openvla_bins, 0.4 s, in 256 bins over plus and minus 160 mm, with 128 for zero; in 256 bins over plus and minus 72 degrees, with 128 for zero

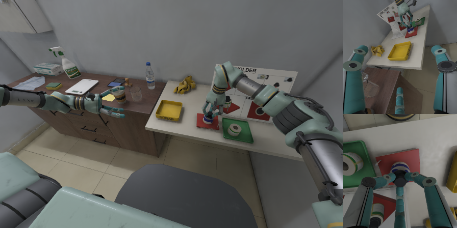R 222 -6 649, -1 70 72, -63 -56 54, 26, tips 0 -20 147, 18 10 147, -19 11 147. L -250 -46 577, 91 0 42, 31 68 -67, 142, tips 0 82 147, 71 -41 147, -71 -41 147. Base. Camera 544, 0 -69 -72

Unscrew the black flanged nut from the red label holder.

128 126 127 128 128 128 13 128 141 121 112 119 117 143 119 117 128 128 128 128 128 128 255 128 128 128 128 128 128 128 128 128 128 128 128
